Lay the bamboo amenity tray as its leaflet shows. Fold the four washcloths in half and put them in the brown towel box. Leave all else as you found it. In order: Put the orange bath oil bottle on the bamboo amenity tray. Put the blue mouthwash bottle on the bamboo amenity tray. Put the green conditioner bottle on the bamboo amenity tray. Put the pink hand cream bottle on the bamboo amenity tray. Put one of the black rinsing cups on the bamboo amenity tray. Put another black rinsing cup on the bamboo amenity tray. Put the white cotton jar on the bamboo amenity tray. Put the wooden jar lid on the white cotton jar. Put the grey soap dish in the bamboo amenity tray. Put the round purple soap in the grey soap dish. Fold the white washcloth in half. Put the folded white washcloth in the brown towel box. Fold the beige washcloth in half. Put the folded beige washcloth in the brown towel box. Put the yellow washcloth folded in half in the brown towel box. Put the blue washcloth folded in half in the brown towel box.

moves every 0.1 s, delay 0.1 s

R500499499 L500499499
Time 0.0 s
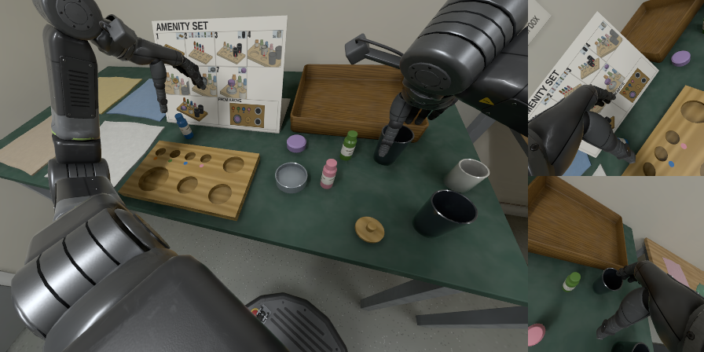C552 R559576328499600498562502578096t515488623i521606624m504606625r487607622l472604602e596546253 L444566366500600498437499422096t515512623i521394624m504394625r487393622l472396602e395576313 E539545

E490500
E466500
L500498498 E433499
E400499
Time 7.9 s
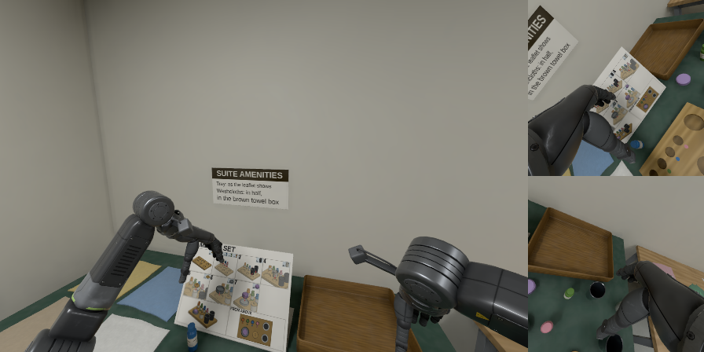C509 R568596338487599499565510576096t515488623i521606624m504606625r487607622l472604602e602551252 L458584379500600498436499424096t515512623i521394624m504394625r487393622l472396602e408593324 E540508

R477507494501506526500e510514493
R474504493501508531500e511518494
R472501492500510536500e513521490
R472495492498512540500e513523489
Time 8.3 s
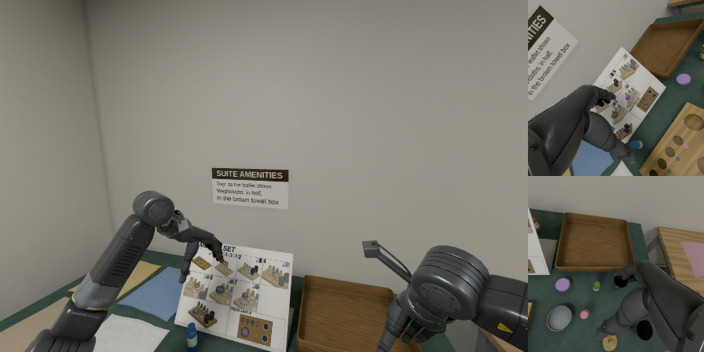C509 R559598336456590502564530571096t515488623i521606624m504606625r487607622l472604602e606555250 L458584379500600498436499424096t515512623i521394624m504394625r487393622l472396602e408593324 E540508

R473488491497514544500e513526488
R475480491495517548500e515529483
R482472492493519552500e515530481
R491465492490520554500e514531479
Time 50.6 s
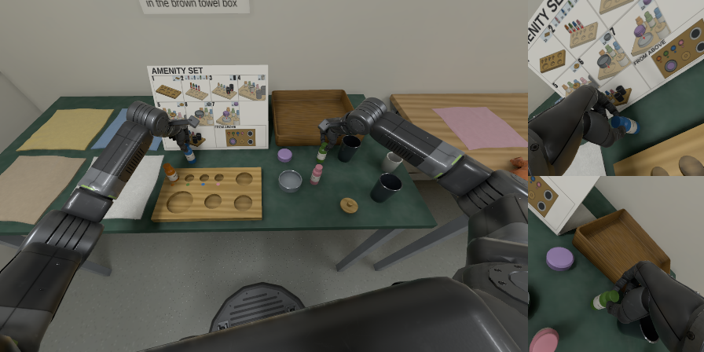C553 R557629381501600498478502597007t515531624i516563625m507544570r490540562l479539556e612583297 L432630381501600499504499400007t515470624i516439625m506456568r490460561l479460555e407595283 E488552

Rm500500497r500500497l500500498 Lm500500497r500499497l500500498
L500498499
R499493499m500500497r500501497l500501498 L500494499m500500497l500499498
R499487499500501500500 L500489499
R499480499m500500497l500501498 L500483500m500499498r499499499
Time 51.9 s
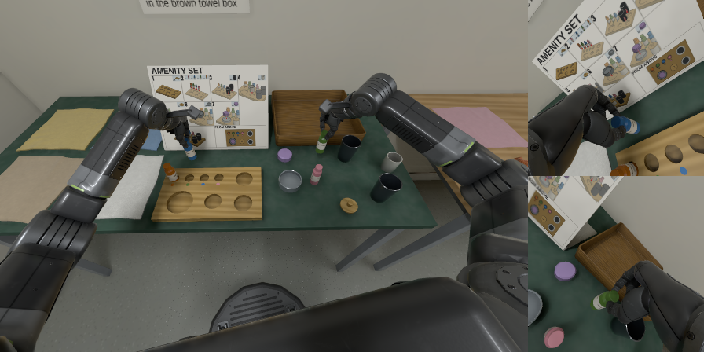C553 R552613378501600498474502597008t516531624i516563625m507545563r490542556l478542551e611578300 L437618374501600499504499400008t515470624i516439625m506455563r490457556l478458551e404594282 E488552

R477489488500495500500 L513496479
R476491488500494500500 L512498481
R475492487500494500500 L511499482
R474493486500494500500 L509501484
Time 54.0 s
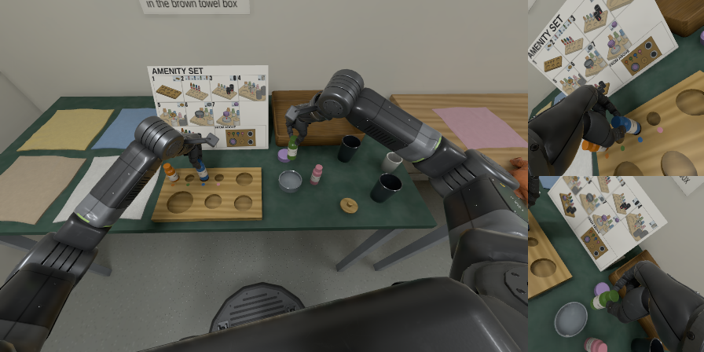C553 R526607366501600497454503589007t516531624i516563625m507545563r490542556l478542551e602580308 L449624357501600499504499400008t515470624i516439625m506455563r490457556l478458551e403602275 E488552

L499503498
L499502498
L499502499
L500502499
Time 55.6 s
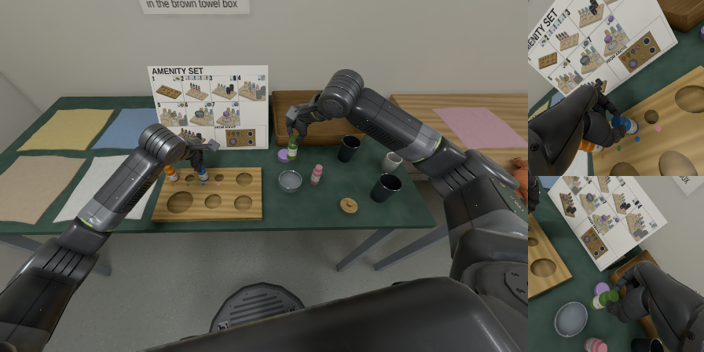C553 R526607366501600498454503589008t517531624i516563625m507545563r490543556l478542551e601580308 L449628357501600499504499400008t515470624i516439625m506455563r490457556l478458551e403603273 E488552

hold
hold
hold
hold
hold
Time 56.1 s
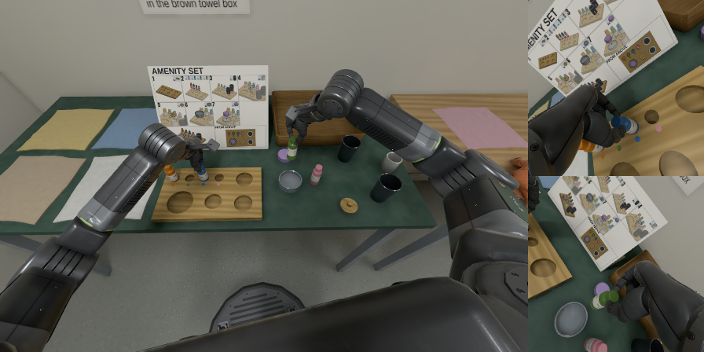C553 R526607366501600497454503589008t517531624i516563625m507545563r490543556l478542551e601580308 L449628357501600499504499400008t515470624i516439625m506455563r490457556l478458551e403603273 E488552

Lt503480493i503519493r500499500
Lt501490497i501509497
Lt500501500i500499500r500501500
Lr500501500
Lt500502500i500499500
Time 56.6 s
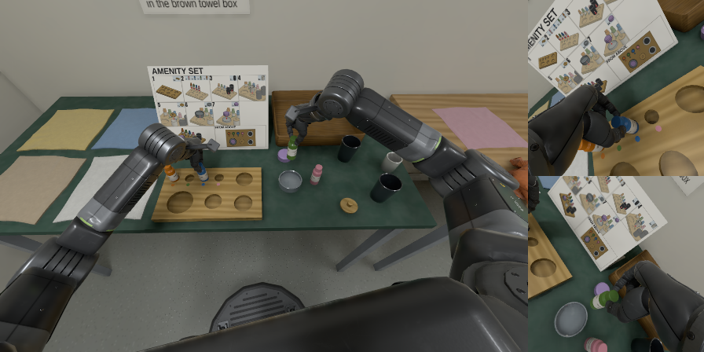C553 R526607366501600498454503589008t517531624i516563625m507545563r490543556l478542551e601580308 L449628357501600499504499400009t516471624i515438625m506455563r490457556l478458551e403603273 E488552

Lt500502500i500499500
Lt500503500i500497500
Lt500509500i500490500m500502503r500501502l500500503
Lt500509500i500488500m500501507r500501506l500501503
Lm500501509r500500505l501502506
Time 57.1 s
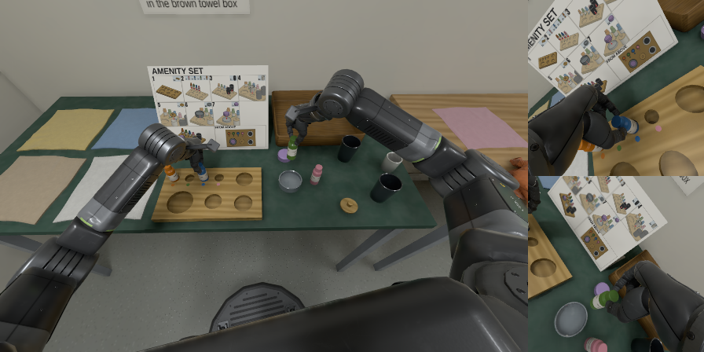C553 R526607366501600497454503589008t517531624i516563625m507545563r490543556l478542551e602580308 L449628357501600499504499400016t515475624i516433625m506456563r490458556l478458551e403603273 E488552

Lr500501503l501501503
Lm500500505r500500502
Lr500500502l500500502
Lr500500502
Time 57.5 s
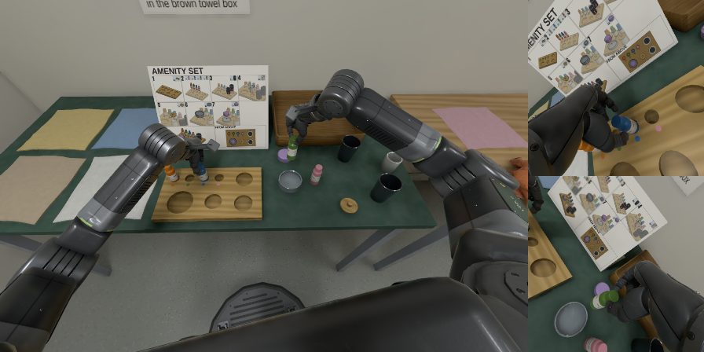C553 R526607366501600498454503589008t517531624i516563625m507545563r490543556l478542551e602580308 L449628357501600499504499400027t515482624i516424625m506457573r490459562l479460556e403603273 E488552

Lr500500502
Lr500500502l500500502
Lr500500502
hold
L500497499r500501501l501501501
L500491499
R498498499 L501482499
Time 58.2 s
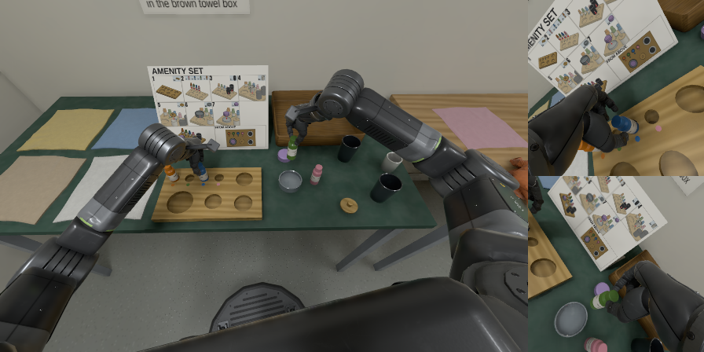C553 R526607366502600498454503589008t517531624i516563625m507545563r490543556l478542551e602580308 L449628357501600499504499400027t515482624i516424625m506457574r490459565l478460559e403603273 E488552

R494497498 L501473498
R489496497 L499468498500501500500
R483494495 L490464496500502500500
R477493494500499500500 L480464494500503500500
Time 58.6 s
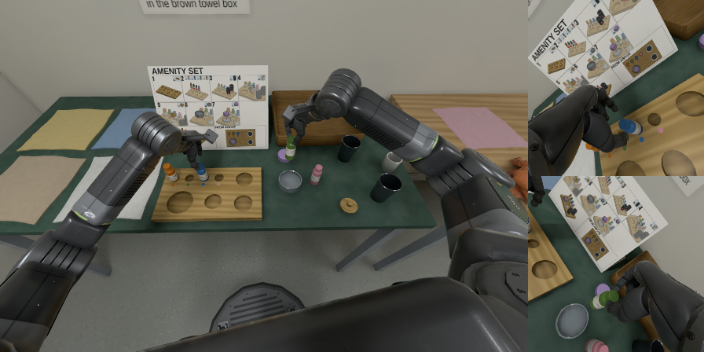C553 R524607366501600497454503589008t517531624i516563625m507545563r490543556l478542551e600581309 L449619357501600499504499400027t515482624i516424625m506457574r490460566l479461560e403600276 E488552

R468491493 L469469490500504500500
R462490492501499500500 L462477486500505500500
R459490492501499500500 L457483485500506500500
R460491493500499500500 L456485485500506500500
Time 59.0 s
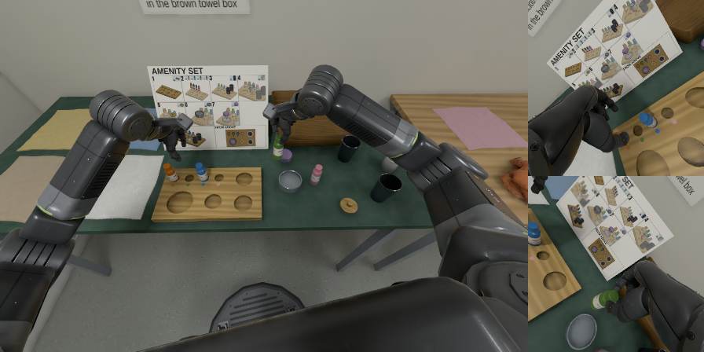C553 R512604363501600498453503588008t517531624i516563625m507545563r490543556l478542551e591581314 L438607353501600499498499400027t515482624i516424625m506457574r490460566l479461560e395595274 E488552

R461493494500498500500 L457487484500507500500
R461495495t501519494 L457488482500507500500
R460497493500498500500 L457490481500507500500
R459497493 L458491481499507500500
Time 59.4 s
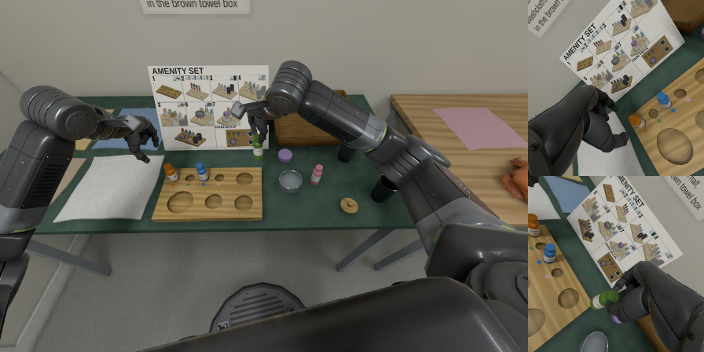C553 R496601361502600498451503587008t517531624i516563625m507545563r490543556l478542551e578582320 L421602347501600499489499401027t515482624i516424625m506457574r490460566l479461560e385591264 E488552

R460498493500498500500e466495509 L458492481499507500500
R460497495501498500500 L456492481500508500500
R461496496501498500500 L459492480500508500500
R460496496500498501500 L461492480500507500500
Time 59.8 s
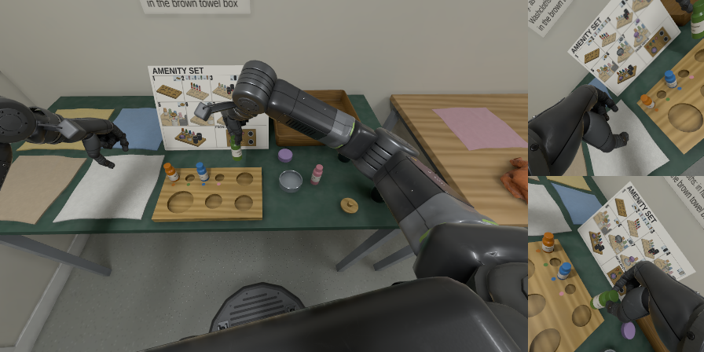C553 R480601359502600498449503586008t517531624i516563625m507545563r490543556l478542551e564580324 L404599340501600499479499402027t515482624i516424625m506457574r490460566l479461560e376586252 E488552

R462497496 L467492481500507500500
R461497495500499501500 L469492482500506500500
R460496496501499500500 L473493485500506500500
R460497497501499500500 L476495487500505500500
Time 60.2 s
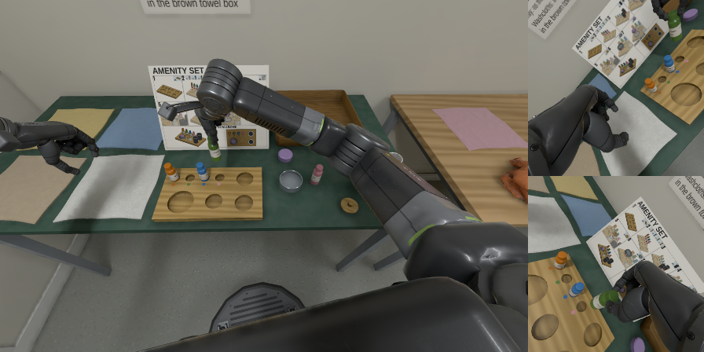C553 R464600358502600497447503585008t517531624i516563625m507545563r490543556l478542551e549578325 L389596333501600499469499405027t515482624i516424625m506457574r490460566l479461560e371582242 E488552

R461500497 L480497488500504500500
R462505496e466491494 L482497489500504501500
R464511496e470487495 L487498491
R469515496e476483497 L490498494500502500500
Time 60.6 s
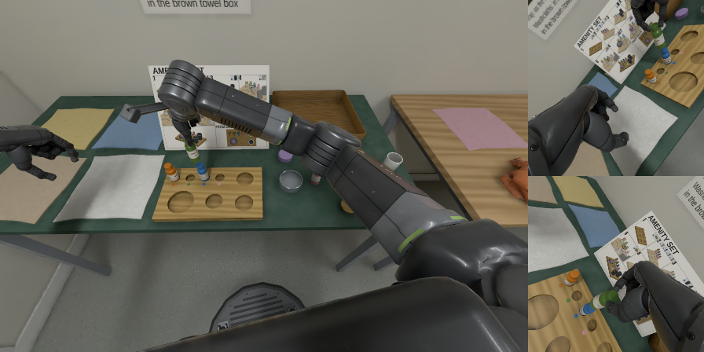C553 R445601357502600498446503584008t517531624i516563625m507545563r490543556l478542551e531573323 L379595328500600499462499407027t515482624i516424625m506457574r490460566l479461560e369579236 E488552

R482523498e488488499 L496499496
R494528499e499493501
R502529500e504498502 L502498499
R502526500e502498501
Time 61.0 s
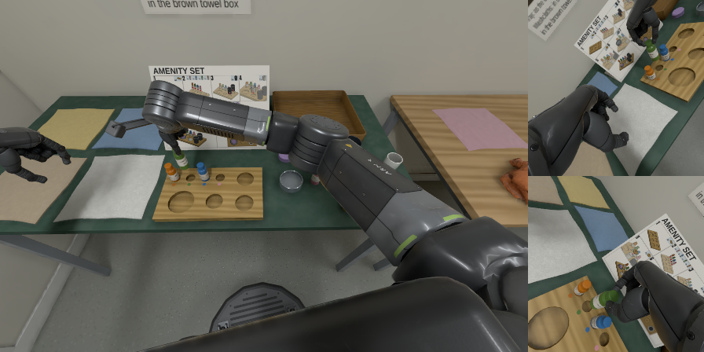C553 R438610357502600498446503584008t517531624i516563625m507545563r490543556l478542551e528570323 L377595327501600499461499408027t515482624i516424625m506457574r490460566l479461560e369578236 E488552

R501522499e500497501
R501517499e499496501
R501513498e499499500
R501508498
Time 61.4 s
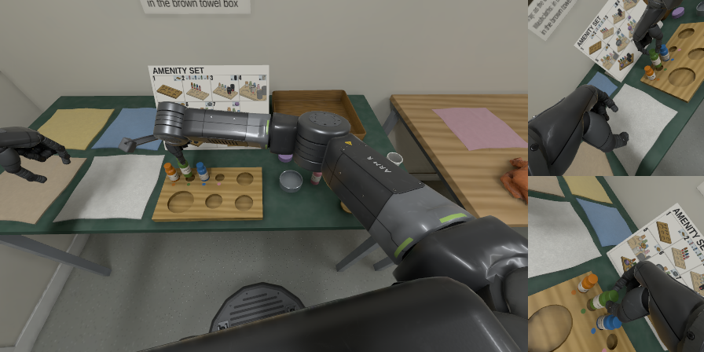C553 R438620356502600498447503584008t517531624i516563625m507545563r490543556l478542551e529569324 L377595326501600499461499408027t515482624i516424625m506457574r490460566l479461560e369578236 E488552

R502504498
hold
hold
hold
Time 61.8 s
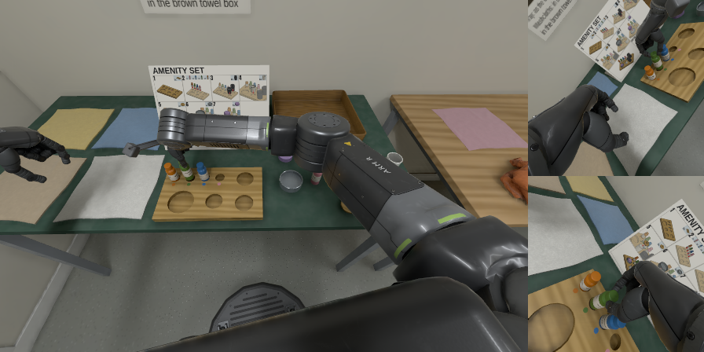C553 R438622356502600498446503584008t517531624i516563625m507545563r490543556l478542551e529569324 L377595326501600499461499408027t515482624i516424625m506457574r490460566l479461560e369578236 E488552

hold
hold
R502499499 L502499499
R503499499 L503499499
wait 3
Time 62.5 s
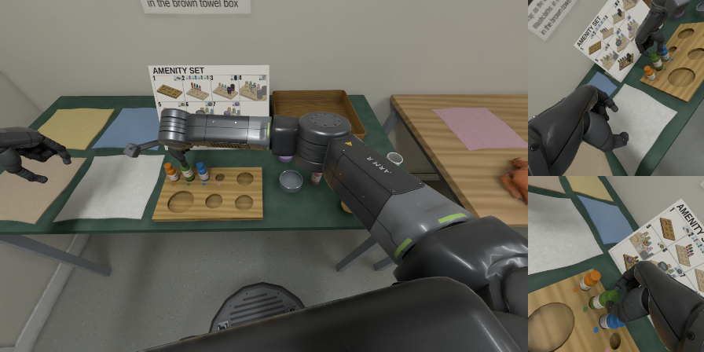C553 R439622356502600498446503584008t517531624i516563625m507545563r490543556l478542551e530570324 L377595326501600499461499408027t515482624i516424625m506457574r490460566l479461560e369578236 E488552

hold
R501499500
R501501500
R500502500
R500502499
R500501499
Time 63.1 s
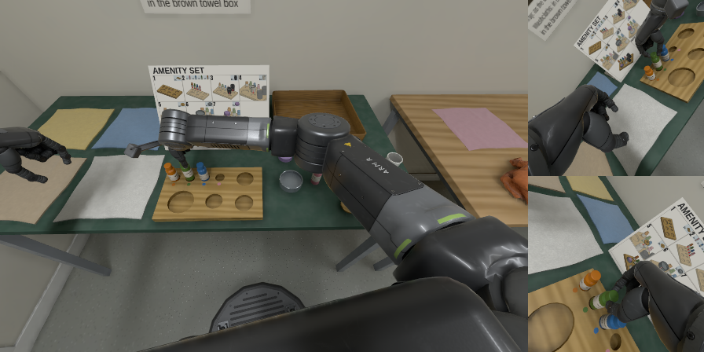C553 R439623357502600498447503584008t517531624i516563625m507545563r490543556l478542551e529570324 L377595326501600499461499408027t515482624i516424625m506457574r490460566l479461560e369578236 E488552

R500502498
R501502499
R501502499
R501502499
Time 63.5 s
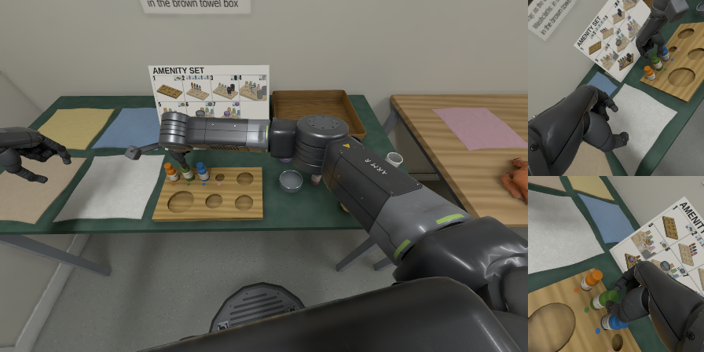C553 R438624356502600498446503584008t517531624i516563625m507545563r490543556l478542551e529571323 L377595326501600499461499408027t515482624i516424625m506457574r490460566l479461560e369578236 E488552

R501502499
R501502499
R501502499
R501502499
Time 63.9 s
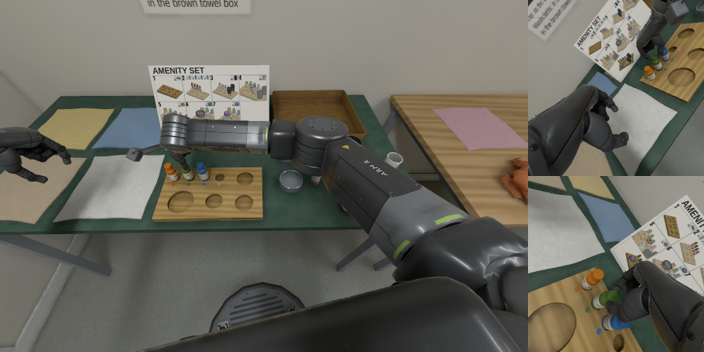C553 R438626356502600498446503584008t517531624i516563625m507545563r490543556l478542551e529571323 L377595326501600499461499408027t515482624i516424625m506457574r490460566l479461560e369578236 E488552

R502501499
R502501499
hold
R501500500
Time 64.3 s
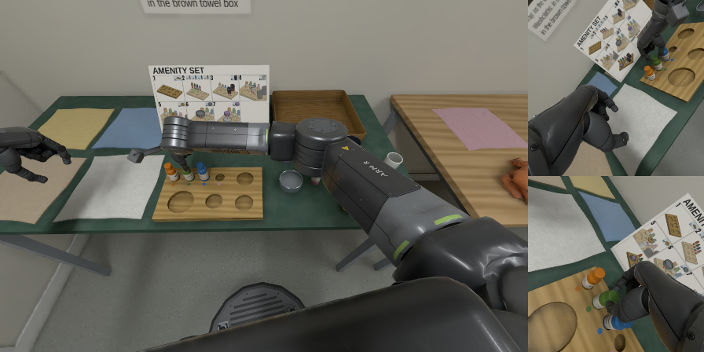C553 R438627356502600498446503584008t517531624i516563625m507545563r490543556l478542551e529572323 L377595326501600499461499408027t515482624i516424625m506457574r490460566l479461560e369578236 E488552

R501500500
R501501500
R502502499
R501499499t500519493
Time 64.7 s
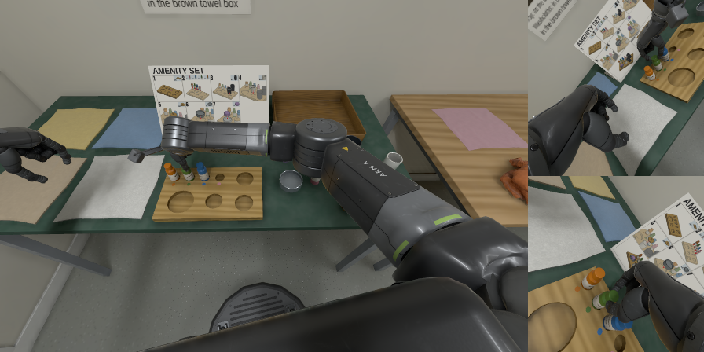C553 R438627357502600498446502584008t517531624i516563625m507545563r490543556l478542551e529572323 L377595326501600499461499408027t515482624i516424625m506457574r490460566l479461560e369578236 E488552

hold
R501499500
hold
hold
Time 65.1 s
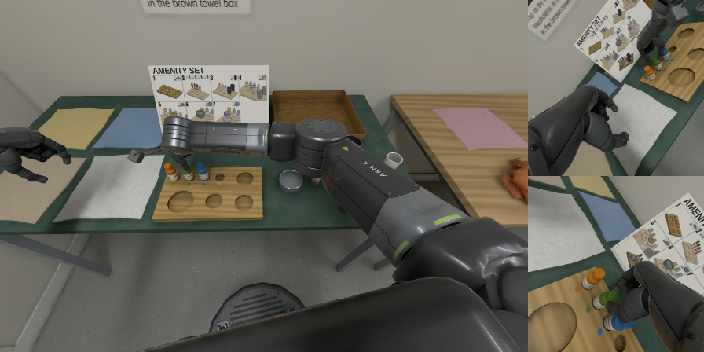C553 R438627356502600498446503584007t516531624i516563625m507545563r490543556l478542551e529572323 L377595326501600499461499408027t515482624i516424625m506457574r490460566l479461560e369578236 E488552

hold
Rt502514496i502485495
Rt500505499i500495499
Rt500499500i500501500
Rt500499500
Rt500499500i500502500
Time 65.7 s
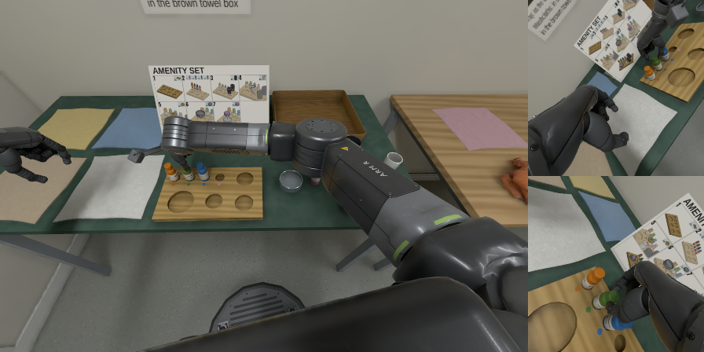C553 R438627356502600498446503584010t515529624i516564625m507545563r490543556l478542551e529572323 L377595326501600499461499408027t515482624i516424625m506457574r490460566l479461560e369578236 E488552

Rt500498500i500502500
Rt500494500i500506500m500500502r500499501l500499501
Rt500489500i500510500m500499506r500500503l500500503
Rr500499504l500499504
Rm500500506r500499503l501498506
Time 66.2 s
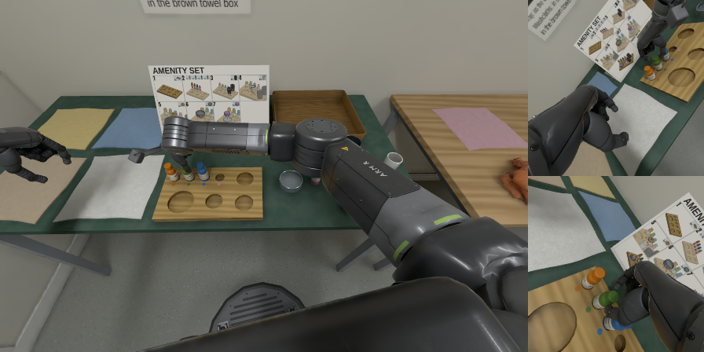C553 R438627356502600498447503584021t515521624i516572625m507544566r490542558l478542553e529572323 L377595326501600499461499408027t515482624i516424625m506457574r490460566l479461560e369578236 E488552

Ri499502500m500500506r500497504
Rr500498504l501499502
Rl500500502
Rr500500502
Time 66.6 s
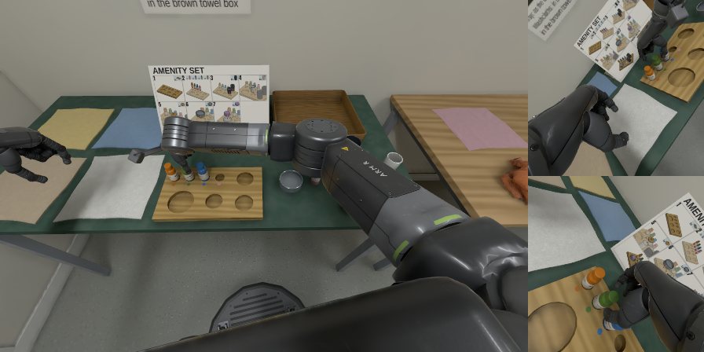C553 R438627356502600498446503584027t515518624i515575625m507544573r490540563l478540558e529572323 L377595326501600499461499408027t515482624i516424625m506457574r490460566l479461560e369578236 E488552

Rr500500502
Rm500500501
Rl501499501
Rr500501501
R502494499
R502486499
R501477499
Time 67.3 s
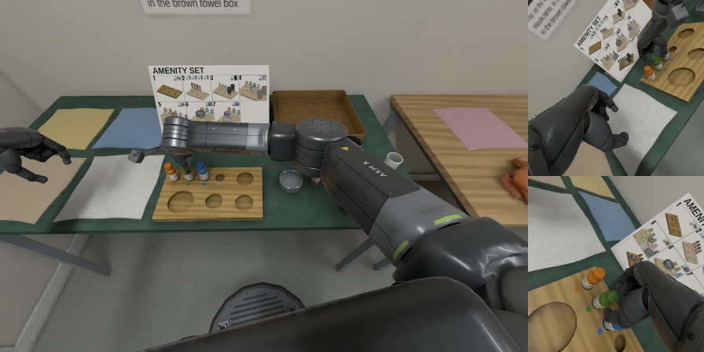C553 R438627356502600498446503584027t515517624i515576625m507544574r490540566l479539560e529572323 L377595326501600499461499408027t515482624i516424625m506457574r490460566l479461560e369578236 E488552

R501470499
R508466499
R520464499500501500500
R532470499500502500500e529486510
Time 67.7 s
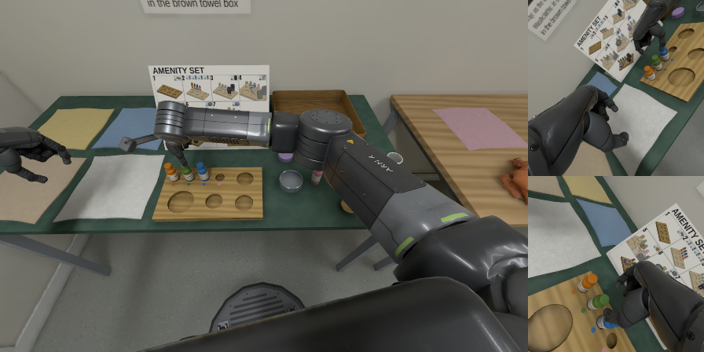C553 R440614356502600498447502585027t515517624i515576625m507544574r490540566l479539560e533566326 L377595326501600499461499408027t515482624i516424625m506457574r490460566l479461560e369578236 E488552

R541476499499503501500e536489510
R547483499499504500500e541493508
R549488499499504500500e542496506
R548493499500504500500e542498503
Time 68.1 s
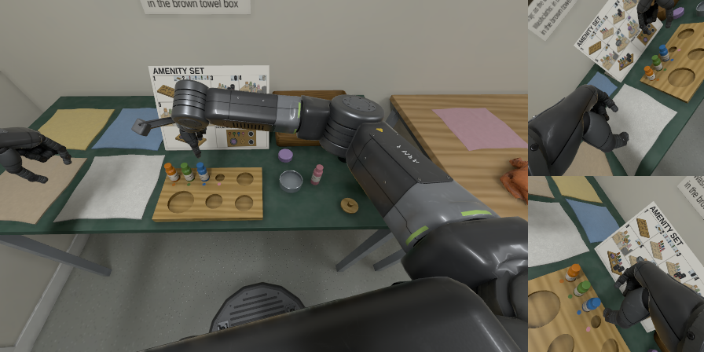C553 R454606356501600498450502587027t515517624i515576625m507544574r490540566l479539560e545563329 L377595326501600499461499408027t515482624i516424625m506457574r490460566l479461560e369578236 E488552

R547497500500504500500e542501500
R547500499500504500500e540501498
R547502499499505499500
R548502498499506499500
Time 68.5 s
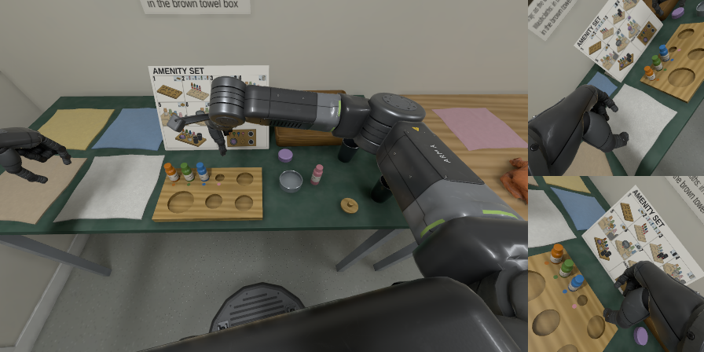C553 R473605356500600498455502589027t515517624i515576625m507544574r490540566l479539560e563563329 L377595326501600499461499408027t515482624i516424625m506457574r490460566l479461560e369578236 E488552

R549501498500505500500
R549501498500505500500
R548501498499505500500e540498487
R546501498499506499500e537496486
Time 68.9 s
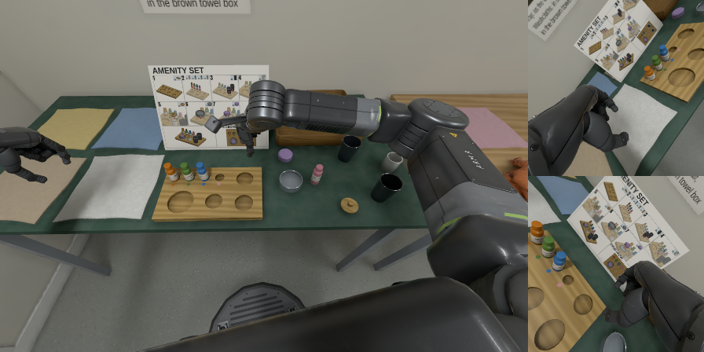C553 R492606355500600498462502592027t515517624i515576625m507544574r490540566l479539560e580564325 L377595326501600499461499408027t515482624i516424625m506457574r490460566l479461560e369578236 E488552

R546501498500506499500e537497484
R546501498500505500500e537497481
R548501499500505500500
R550500500500504500500
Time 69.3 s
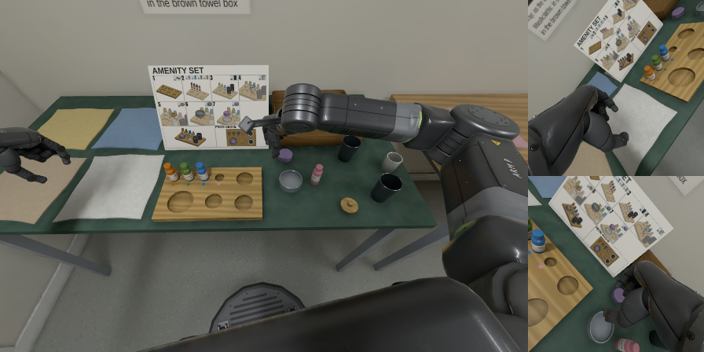C553 R510606355501600498469502595027t515517624i515576625m507544574r490540566l479539560e595563318 L377595326501600499461499408027t515482624i516424625m506457574r490460566l479461560e369578236 E488552

R550501501500504500500
R546503502499503500500
R541506502499503500500
R535509502
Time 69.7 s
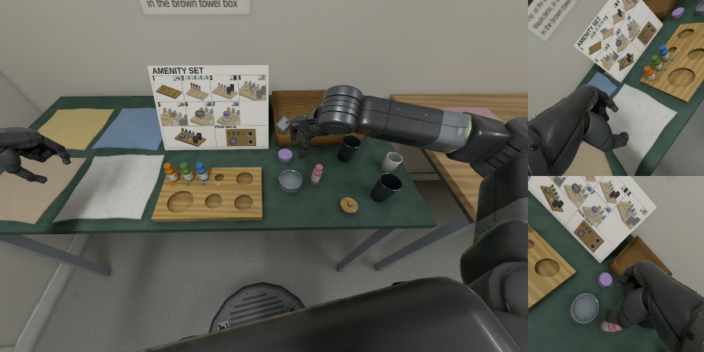C553 R529607355500600498474502597027t515517624i515576625m507544574r490540566l479539560e610562308 L376595326501600499461499408027t515482624i516424625m506457574r490460566l479461560e368578236 E488552

R529511500500502500500
R525513500
R522513500
R519511500500501500500
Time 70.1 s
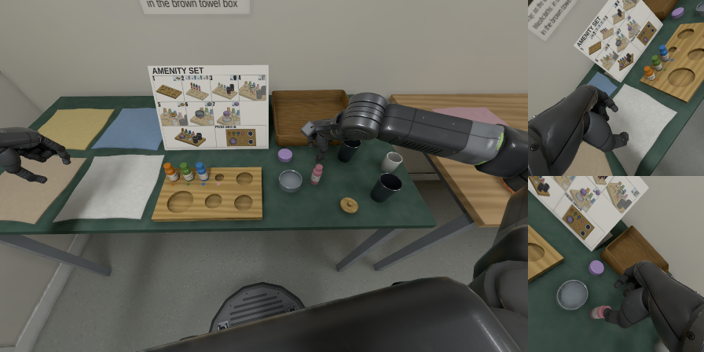C553 R541612355500600497477503597027t515517624i515576625m507544574r490540566l479539560e618562299 L377595326501600499461499408027t515482624i516424625m506457574r490460566l479461560e368578236 E488552

R516509499
R512506499
hold
hold
